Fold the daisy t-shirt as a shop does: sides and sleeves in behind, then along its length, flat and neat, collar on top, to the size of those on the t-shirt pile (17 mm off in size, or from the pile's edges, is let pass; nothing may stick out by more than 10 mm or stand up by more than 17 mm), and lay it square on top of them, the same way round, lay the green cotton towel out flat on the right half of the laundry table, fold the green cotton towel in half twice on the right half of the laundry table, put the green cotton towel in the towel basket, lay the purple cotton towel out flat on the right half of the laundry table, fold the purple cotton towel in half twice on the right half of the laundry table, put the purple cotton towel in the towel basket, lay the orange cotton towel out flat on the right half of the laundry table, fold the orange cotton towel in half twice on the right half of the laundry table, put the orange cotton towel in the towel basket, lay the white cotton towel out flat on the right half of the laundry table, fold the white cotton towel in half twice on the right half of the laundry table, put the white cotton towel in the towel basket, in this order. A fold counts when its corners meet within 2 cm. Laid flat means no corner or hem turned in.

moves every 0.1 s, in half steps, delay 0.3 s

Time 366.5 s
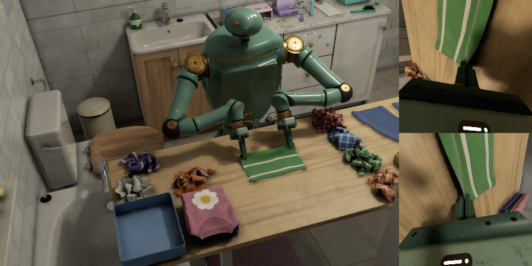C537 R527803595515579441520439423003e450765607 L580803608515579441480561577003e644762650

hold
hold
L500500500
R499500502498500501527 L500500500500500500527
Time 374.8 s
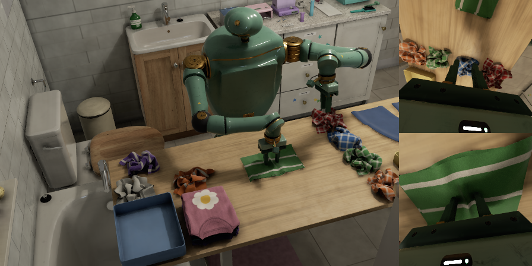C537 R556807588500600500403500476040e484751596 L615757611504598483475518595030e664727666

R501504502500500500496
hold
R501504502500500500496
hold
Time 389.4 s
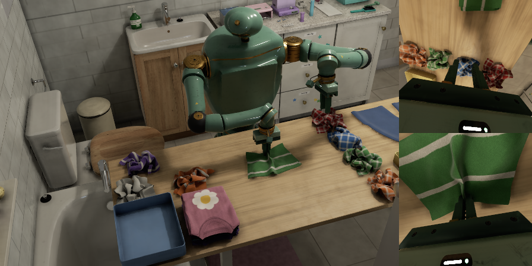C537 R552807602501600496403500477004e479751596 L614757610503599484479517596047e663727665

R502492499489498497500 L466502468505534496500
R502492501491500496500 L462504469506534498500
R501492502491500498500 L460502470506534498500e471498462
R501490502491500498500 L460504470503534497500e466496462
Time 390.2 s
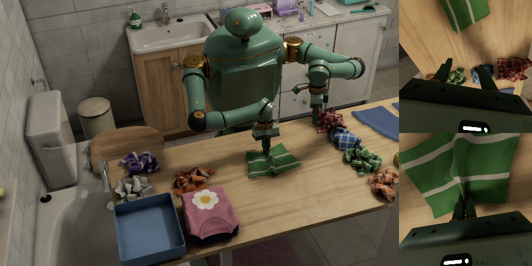C537 R552804602504598483403500477004e480749595 L600759597502600491528508596060e651729647

R500490500491500498500 L459510474502534499500
R500490500491500498500 L459512474502534501500e461508471
R499492498491500498500 L457514473504534501500e459508474
R499492498491500498500 L455516473502534501500
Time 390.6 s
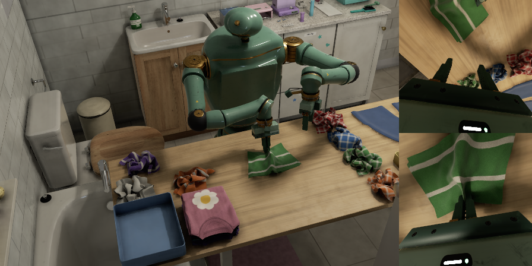C537 R552802602506597476403500477004e480748595 L591761590501600495552504585060e642729639

R500492500491500496500 L453520472502536501500
R502492499491500496500 L453520472502536501500e451514472
R502492499491500498500 L448522471504534501500e445510474
R499492498491500498500 L446522469502534501500
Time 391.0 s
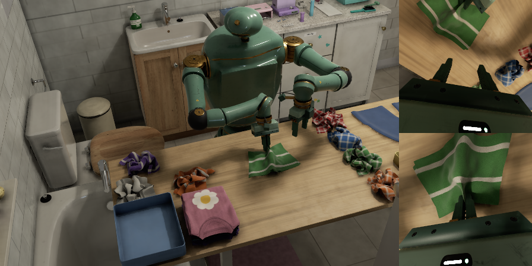C537 R552800602507595470403500477004e480746595 L581764585499600498572502569060e633732633

R499490498491500498500 L446524471502534501500
R499490498491500498500 L444528470502536501500
R499492498491500498500 L444528470502534501500
R499494498491500498500 L454522477502526501500
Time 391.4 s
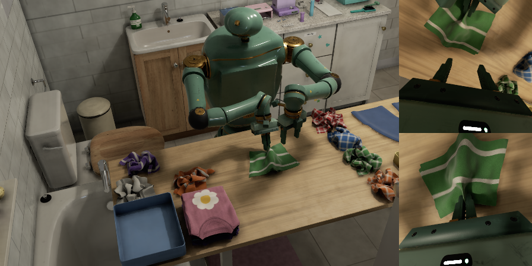C537 R552799601509593464403500477004e481745594 L570769578498600502588500548060e621735627

R500494500 L471514485500518500500
L485506492
L495502497498502501500
hold
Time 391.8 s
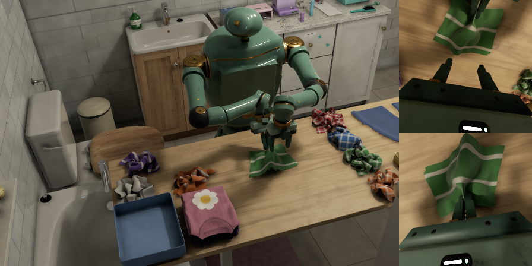C537 R552797601510590458403500477004e481744594 L560774573499600506596500528060e605739624

L501498502500500500500
hold
hold
L501516502498500499535
L499536502496500499500
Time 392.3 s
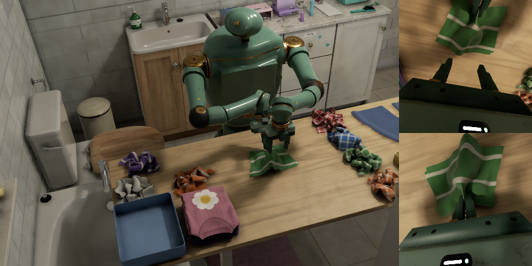C537 R552797601510590458403500477004e481744594 L559775572499600505597500525060e603740624

L499556502493500498500
L501566502491500498500
L501572502489500497500
L502568501489500497500
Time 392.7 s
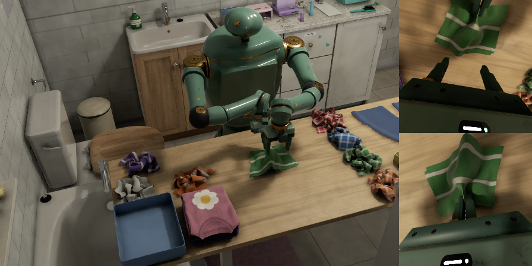C537 R552797601510590458403500477004e481744594 L559779572499600504597500525090e603743624

L501556502491500498500
L501542504e498538515
L501536504
L501534504
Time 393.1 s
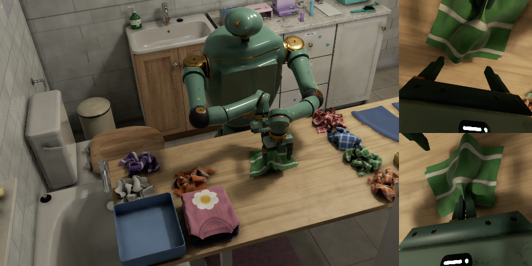C537 R552797601510590458403500477004e481744594 L559793572501600497597500525095e604754627

L501526504
L501518502
L501508502
hold
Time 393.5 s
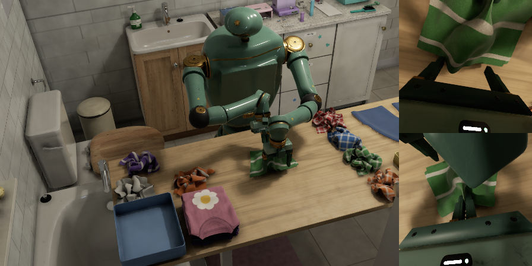C537 R552797601510590458403500477004e481744594 L559802573501600495597500525095e604761630

hold
hold
hold
L497502505
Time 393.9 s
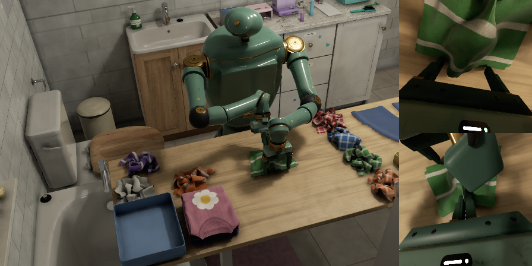C537 R552797601510590458403500477004e481744594 L559805573501600495597500525095e604763631

L496506507
L498508507
L499508504
L501506502
L500504500
L499502502
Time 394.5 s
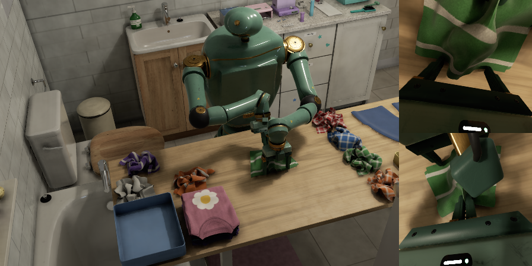C537 R552797601510590458403500477004e481744594 L559806574501600495597500525095e604763631

L500502506
L498502509
L498502509
L498500509
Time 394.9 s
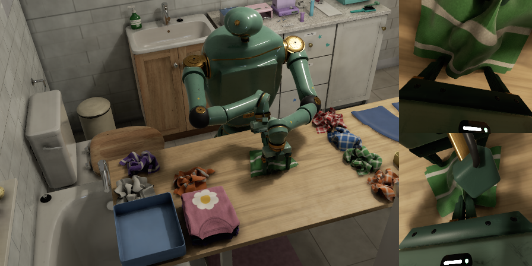C537 R552797601510590458403500477004e481744594 L559807574501600495597500525095e604764632

L496500509
L496500509
L498502509504500501500
L500502506509500504500
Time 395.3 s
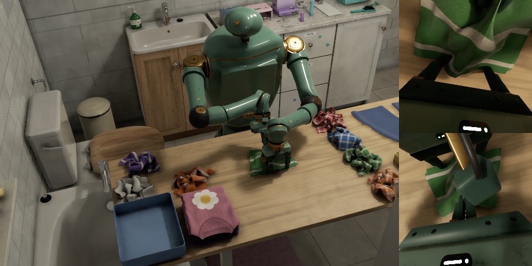C537 R552797601510590458403500477004e481744594 L558807576501600495597500525095e605765632

L499502502514500504500
L498502501516500504500
L498502501516500504500
L499502502511500503500
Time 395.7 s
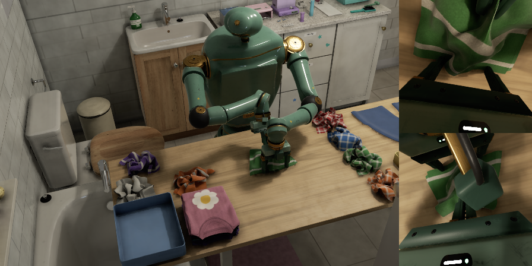C537 R552797601510590458403500477004e481744594 L558807577500600498597500525095e605764632

hold
L500502500
hold
hold
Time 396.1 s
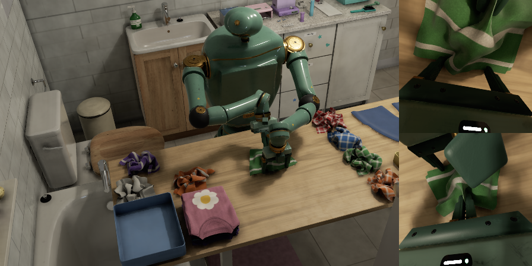C537 R552797601510590458403500477004e481744594 L558807577498600508597500525095e602762630

L500502500496500499496
L501502502493500498500
L501502502493500498496
L501502502494500500500
L501502502496500499496
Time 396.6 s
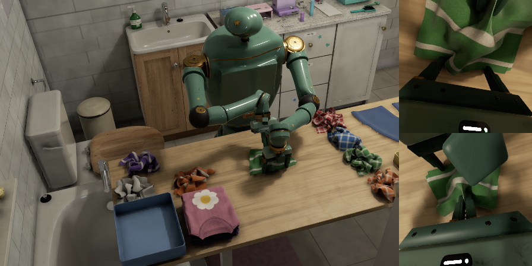C537 R552797601510590458403500477004e481744594 L558807577498600508597500525091e602762630

hold
L500502500500500500496
hold
L500500500500500500496
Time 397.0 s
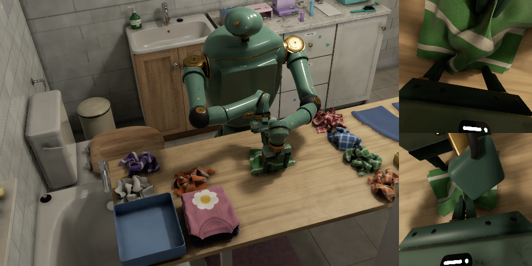C537 R552797601510590458403500477004e481744594 L558807577499600503597500525083e604763631

hold
L501502502500500500496
hold
L500502500500500500496
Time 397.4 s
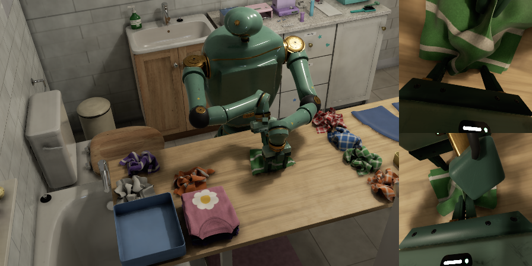C537 R552797601510590458403500477004e481744594 L558807577499600503597500525075e603763631

hold
L500500500500500500496
hold
L501502502500500500496
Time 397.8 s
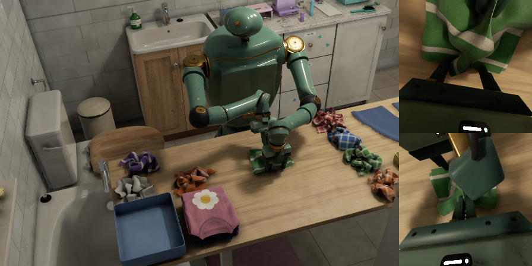C537 R552797601510590458403500477004e481744594 L558807577499600503597500525067e603763631

hold
L501502502500500500496
hold
L500502500500500500496
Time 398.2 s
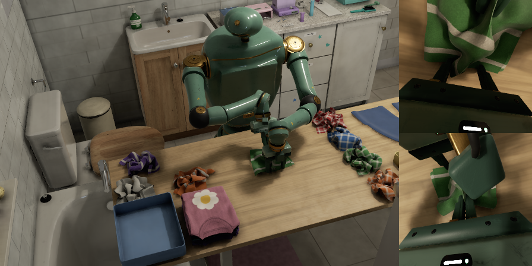C537 R552797601510590458403500477004e481744594 L558807577499600503597500525059e603763631

hold
L500502500500500500496
hold
L501502502500500500496
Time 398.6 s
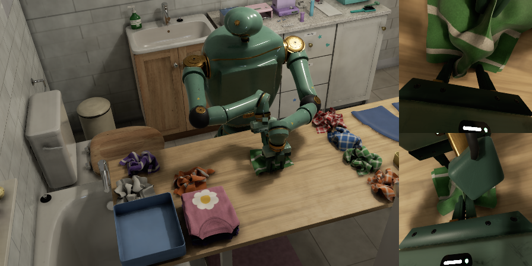C537 R552797601510590458403500477004e481744594 L558807577499600503597500525052e603763631

hold
L500502500500500500496
hold
L499502502500500500496
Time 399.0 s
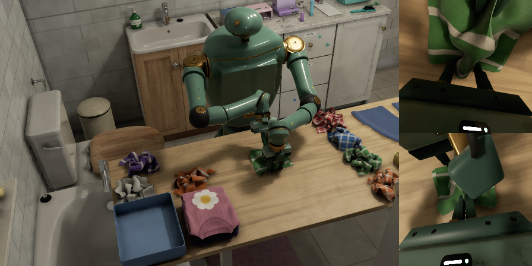C537 R552797601510590458403500477004e481744594 L558807577499600504597500525044e604763631

hold
L501502502500500500496
hold
L500502500500500500496
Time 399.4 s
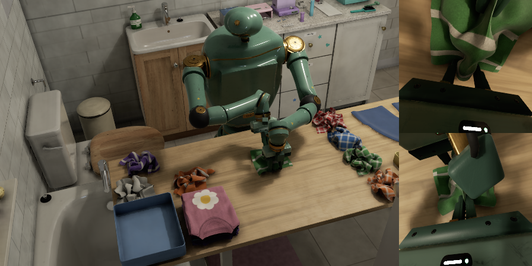C537 R552797601510590458403500477004e481744594 L558807577499600503597500525036e603763631

hold
L500502500500500500496
hold
L501502502500500500496
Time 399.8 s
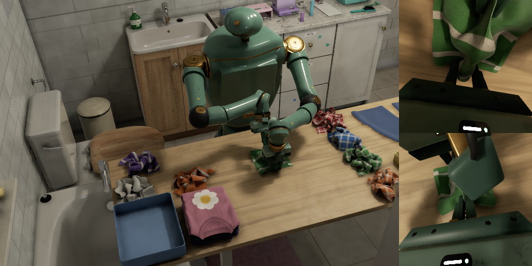C537 R552797601510590458403500477004e481744594 L558807577499600503597500525029e604763631

hold
L501502502500500500496
hold
L500502500500500500496
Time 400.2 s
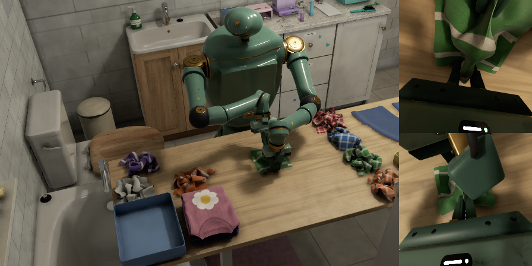C537 R552797601510590458403500477004e481744594 L558807577499600503597500525021e604763631

hold
L500502500500500500496
hold
hold
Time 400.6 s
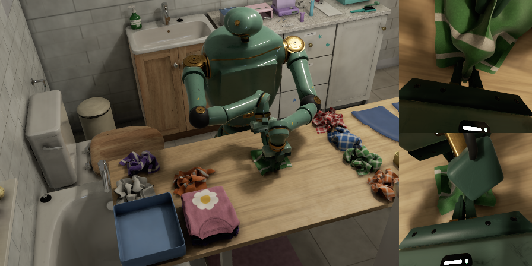C537 R552797601510590458403500477004e481744594 L558807577499600503597500525015e604763631

hold
L500502500499500498497
L500502500499500498497
L501502502500500500497
L501502502500500500497
L500502500500500500497
L500502500500500500497
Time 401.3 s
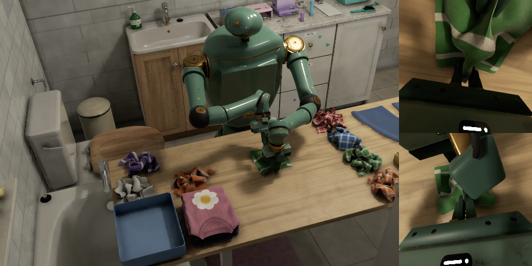C537 R552797601510590458403500477004e481744594 L558807577499600503597500525014e603763631

L500502500500500500506
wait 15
L500500500
R499496502502498499500 L501492498496500499500
R497490505504498501500 L503480495491500498500
R496482507509498502500 L502466491487500497500
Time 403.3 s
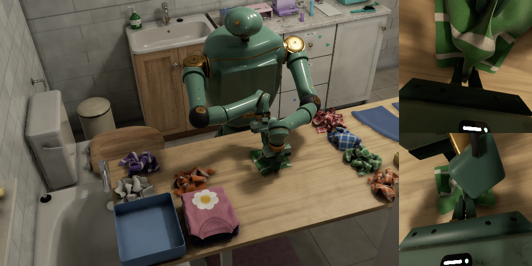C537 R552797601510590458403500477004e481744594 L558807577499600504597500525013e603763631

R496478507511498503500 L502458491484500496500
R493474504511498503500e493484498 L500454492482500495500
R492468502512500505500e495480497 L498454492482500497500
R490468501506500513500 L496458493488500508500
